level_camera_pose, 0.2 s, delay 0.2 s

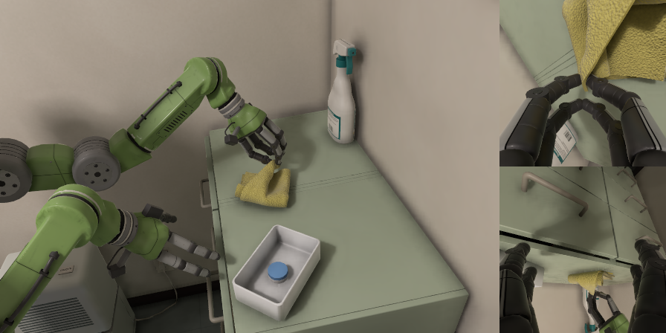R -191 556 515, 47 77 42, -67 0 74, 126, tips 18 -74 147, 18 74 147, -18 74 147, -18 -74 147. L 4 524 747, 55 83 -12, -75 55 37, 0, tips 19 7 148, 18 -8 148, -18 -5 147, -18 4 147. Camera 556, -7 59 80, 99 11 0
R452639379547577542433500574126t500500500i500500500m500500500r500500500 L501631437555583488425555537000t500500500i500500500m500500500r500500500

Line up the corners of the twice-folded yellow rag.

R452639379547577543433500574126i500501500r500499500 L495633437553585496419552528000t499467479i500545466m500541467r500458467
